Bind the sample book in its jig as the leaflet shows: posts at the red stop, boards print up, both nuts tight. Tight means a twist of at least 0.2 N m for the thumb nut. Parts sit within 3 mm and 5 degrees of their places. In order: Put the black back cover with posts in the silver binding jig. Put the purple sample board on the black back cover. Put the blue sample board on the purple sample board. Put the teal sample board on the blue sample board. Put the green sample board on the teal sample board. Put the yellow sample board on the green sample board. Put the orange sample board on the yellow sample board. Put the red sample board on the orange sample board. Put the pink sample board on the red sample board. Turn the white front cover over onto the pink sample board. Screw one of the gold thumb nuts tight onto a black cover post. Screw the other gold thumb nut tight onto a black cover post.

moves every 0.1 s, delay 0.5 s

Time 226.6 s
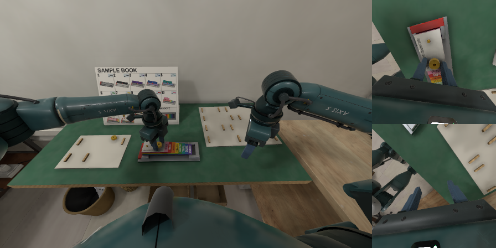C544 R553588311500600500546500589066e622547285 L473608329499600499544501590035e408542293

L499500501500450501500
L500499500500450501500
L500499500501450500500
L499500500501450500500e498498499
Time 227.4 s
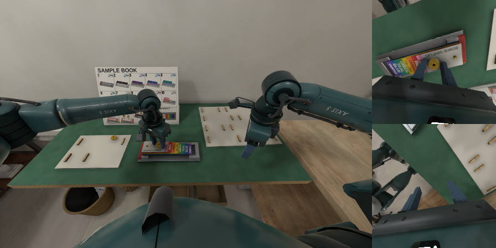C544 R553588311500600500546500589066e622547285 L473608329500600499408501539035e408544293

L500500499500450500500
L500500499500450500500
L500500499500450500500
L500501499500451500500
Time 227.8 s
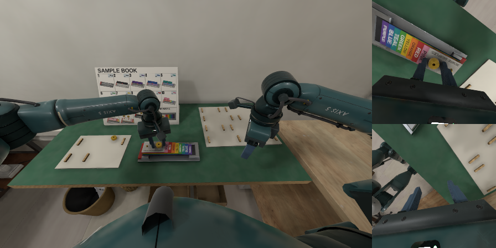C544 R553588311500600500546500589066e622547285 L473609330501600500406501465035e408544293

L500501500500455500500e500499500
L500500500500463500500
L501499500500476500500
L501500499499490500500
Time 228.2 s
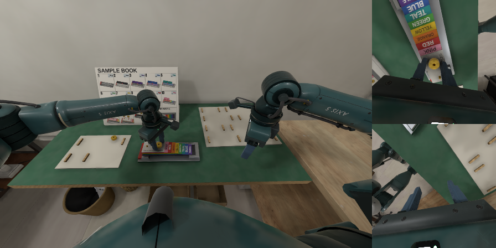C544 R553588311500600500546500589066e622547285 L473609330500600501456501410035e408545293

hold
hold
hold
hold
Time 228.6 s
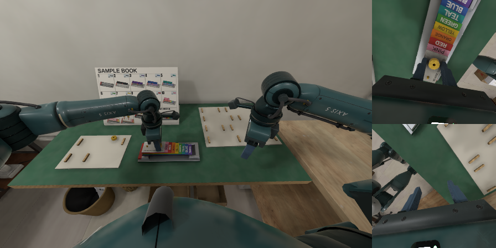C544 R553589311500600500546500589066e622547285 L473609330500600501516501401035e408545292

L500500501
L500500501501500500496
hold
L499500500500500500496
L500500500500500500496
L500500500500500500496
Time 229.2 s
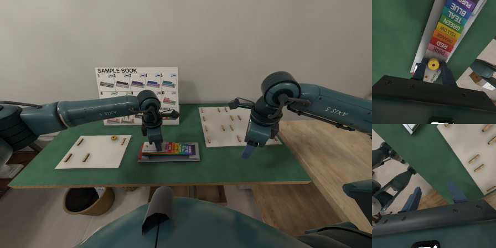C544 R553589311500600500546500589066e622547285 L473609330500600500521500402035e408546293

L500500500500500500496
L500500500500500500496
hold
hold
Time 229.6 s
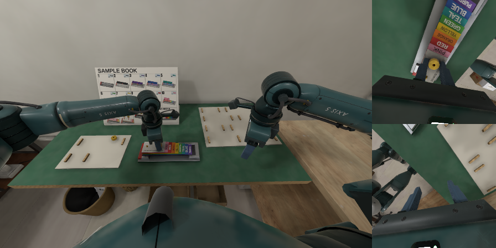C544 R553589311500600500546500589066e622547285 L473609330500600501521501402027e408546293

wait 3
L500500501500511500500
L500500501500523500500
L500500500500533500500
L500500500500540500500
L500499500500544500500
L500499500500545500500
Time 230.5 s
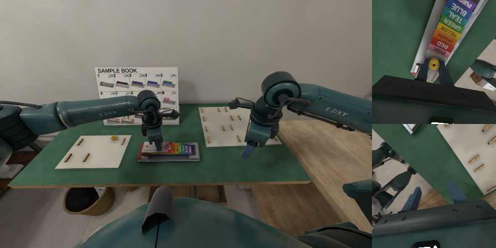C544 R553589311500600500546500589066e622547285 L473609330500600501519501402025e408546293

L500499500500545500500
L500499500500545500500
L500499500500545500500
L501499501500544500500
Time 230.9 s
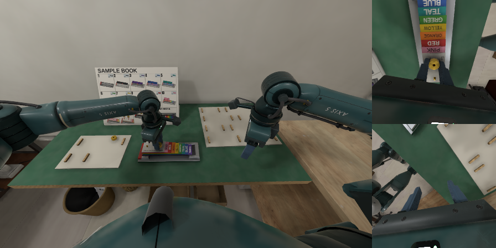C544 R553589311500600500546500589066e622547285 L473609330500600501466501406025e408545293

L501499501500536500500
L500499500500526500500
L500499500500515500500e500496500
hold
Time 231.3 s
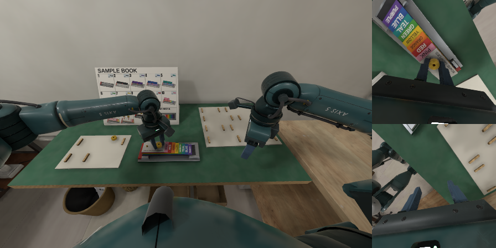C544 R553589311500600500546500589066e622547285 L473609330501600500414501449025e408545293

hold
hold
hold
hold
